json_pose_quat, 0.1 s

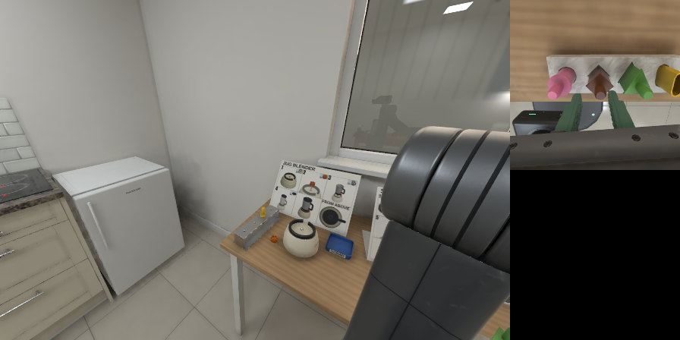R 402 -205 157, 0 0 -100, 11 -99 0, 36. Base. Camera -94 53 595, 76 54 -37, 58 -81 0
{"arm": {"position": [0.402, -0.205, 0.157], "rotation": [0.001, -0.999, -0.054, -0.001], "gripper": 0.036}, "base": [0.000, 0.000, 0.000]}

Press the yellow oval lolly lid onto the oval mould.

{"arm": {"position": [0.409, -0.165, 0.167], "rotation": [0.001, -0.999, -0.055, 0.000], "gripper": 0.058}}
